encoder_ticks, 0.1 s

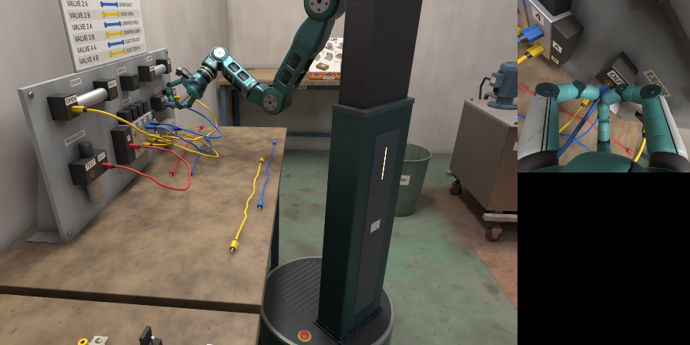R joints -21 22 104 57 -102 53, 501 328 986, 50 64 -58, 85 -51 16, 9, tips 0 -16 135, 5 3 130, -14 8 134. Torso joints 675. Base. Camera -690 864 1290, 71 -56 -42, -62 -78 -2
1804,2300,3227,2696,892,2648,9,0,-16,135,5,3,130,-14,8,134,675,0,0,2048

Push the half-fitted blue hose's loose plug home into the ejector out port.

1802,2303,3222,2695,897,2645,0,0,-9,130,5,3,131,-5,3,127,675,0,0,2048
